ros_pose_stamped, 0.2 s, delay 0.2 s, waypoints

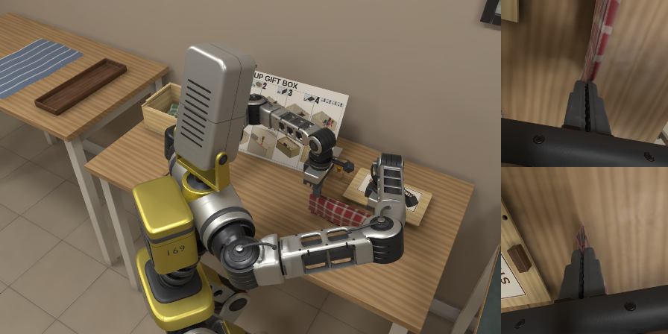R 522 -99 116, 4 3 -100, -83 -55 -5, 2. L 415 62 116, 4 2 -100, -84 -54 -5, 2. Base. Camera -191 -792 1150, 30 68 -67, 91 -41 0
right_pose: {position: {x: 0.5223, y: -0.0985, z: 0.1161}, orientation: {x: -0.880, y: 0.474, z: -0.010, w: 0.020}}
right_gripper: {position: 0.0021}
left_pose: {position: {x: 0.4153, y: 0.0619, z: 0.1156}, orientation: {x: -0.878, y: 0.478, z: -0.014, w: 0.019}}
left_gripper: {position: 0.0021}
base: {forward: 0.0000, left: 0.0000, turn_left: 0.000}

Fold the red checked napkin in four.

right_pose: {position: {x: 0.5114, y: -0.1072, z: 0.0983}, orientation: {x: -0.877, y: 0.476, z: -0.029, w: 0.057}}
right_gripper: {position: 0.0000}
left_pose: {position: {x: 0.4031, y: 0.0522, z: 0.0995}, orientation: {x: -0.877, y: 0.477, z: -0.028, w: 0.056}}
left_gripper: {position: 0.0000}
